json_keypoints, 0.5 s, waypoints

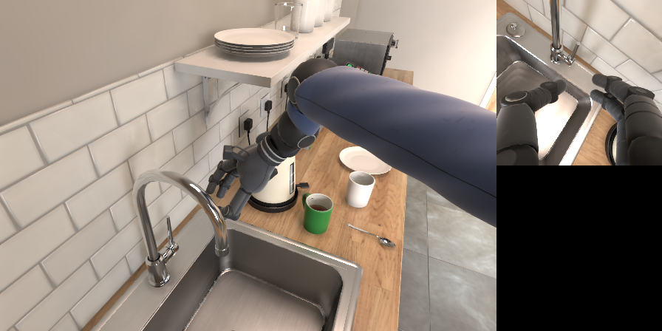R 835 -682 203, 54 -30 -78, -24 -95 20, 42, tips 0 -34 176, 15 31 177, -15 31 177. Camera 944 -172 659, -28 -77 -57, -94 33 1
{"arm": {"points": [769.5, -645.4, 296.8, 842.1, -652.2, 196.6, 827.0, -711.0, 208.8], "thumb": [0.0, -33.6, 175.6], "index": [15.2, 30.8, 177.4], "middle": [-15.2, 30.8, 177.4]}}

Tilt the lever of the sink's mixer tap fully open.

{"arm": {"points": [833.0, -666.4, 254.1, 906.5, -664.2, 152.9, 894.6, -732.2, 167.3], "thumb": [0.0, -37.2, 176.9], "index": [15.2, 36.1, 178.1], "middle": [-15.2, 36.1, 178.1]}}
